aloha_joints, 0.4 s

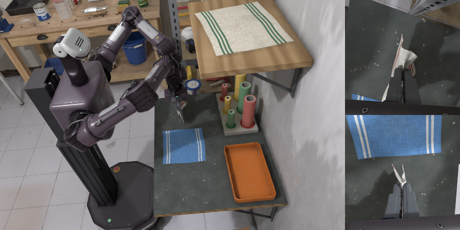R joints 119 -3 -110 87 -69 30 90, 439 83 130, 0 0 -100, -100 -1 0, 2. L joints 128 48 -123 115 -76 20 77, 440 225 131, 0 0 -100, 97 25 0, 3. Torso joints 643. Base. Camera 509 -890 1114, -7 69 -72, 99 -2 -12
[2.240, 0.839, -2.153, 2.008, -1.332, 0.357, 1.337, 0.02, 2.077, -0.059, -1.921, 1.523, -1.208, 0.518, 1.579, 0.02, 0.643, 0.000, 0.000, 0.000]

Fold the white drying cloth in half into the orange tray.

[2.292, 0.762, -2.159, 2.011, -1.303, 0.423, 1.407, 0.00, 2.116, 0.012, -1.909, 1.582, -1.234, 0.538, 1.558, 0.00, 0.643, 0.000, 0.000, 0.000]
